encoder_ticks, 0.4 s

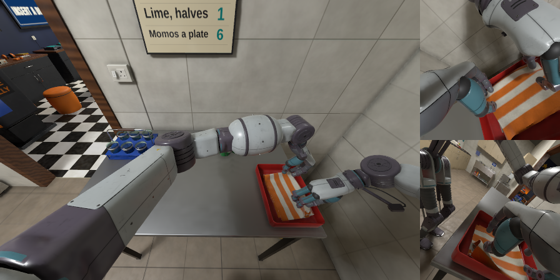R joints 81 92 -92 116 136 -54 -96, 404 -378 934, 0 24 -97, 0 97 24, 26, tips 21 35 153, 29 81 154, 6 81 154. L joints 85 -8 -83 76 70 -71 -9, 554 -381 935, 0 24 -97, 0 97 24, 26, tips 22 -35 153, 30 -81 155, 6 -81 155. Torso joints 521. Base. Head 0 43. Camera 167 0 1501, 73 0 -68, 0 -100 0
2967,3091,996,3367,3596,1437,960,26,21,35,153,29,81,154,6,81,154,3018,1958,1099,2910,2846,1243,1947,26,22,-35,153,30,-81,155,6,-81,155,521,0,0,2048,2048,2537

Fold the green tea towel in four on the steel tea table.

2997,3118,1031,3396,3594,1397,1014,28,21,33,153,29,83,154,6,83,154,3108,1967,1060,2933,2935,1265,1978,29,22,-33,153,30,-83,155,6,-84,155,522,0,0,2048,2048,2537
